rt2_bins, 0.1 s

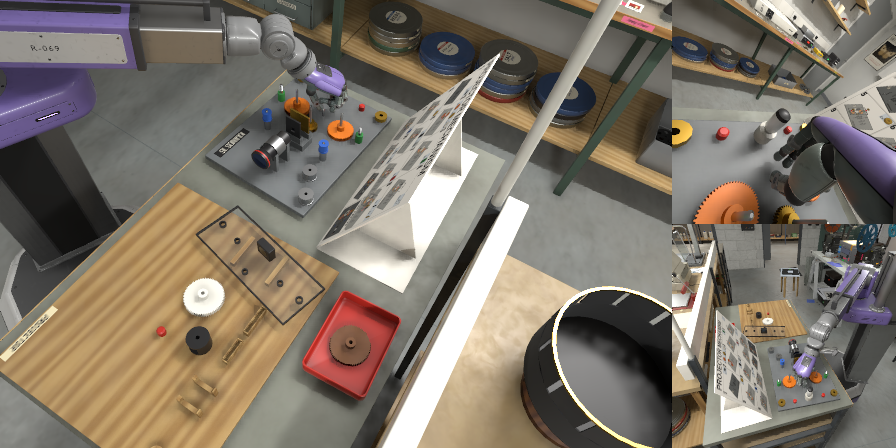R 349 650 43, 0 0 -100, 44 90 0, 12, tips 16 34 122, 24 61 123, 6 61 123, -8 31 79, -18 32 70. Base. Camera 1034 111 842, -42 37 -83, 59 80 6

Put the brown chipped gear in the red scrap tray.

0 128 128 128 128 128 128 162 127 125 128 128 130 128 128 130 128 128 128 128 128 128 128 128 128 128
